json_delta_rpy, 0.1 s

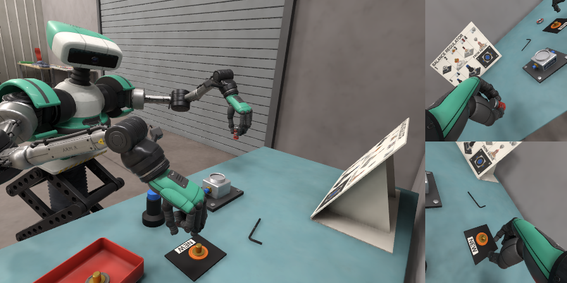R 690 -373 75, 0 0 -100, 98 21 0, 13, tips 15 27 124, 15 66 125, 6 44 75, -10 41 66, -21 39 60. L 675 132 153, 0 0 -100, -88 47 0, 15, tips 15 -30 124, 21 -60 126, 4 -60 126, -12 -53 122, -28 -55 109. Camera 849 -761 399, -27 91 -31, 95 31 7

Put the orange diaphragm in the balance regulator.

{"right": {"position": {"x": 4.2, "y": 3.9, "z": -3.4}, "rotation": {"roll": 0.1, "pitch": 0.1, "yaw": 0.4}}, "left": {"position": {"x": 0.0, "y": -0.1, "z": 0.0}, "grip": 0.00}}
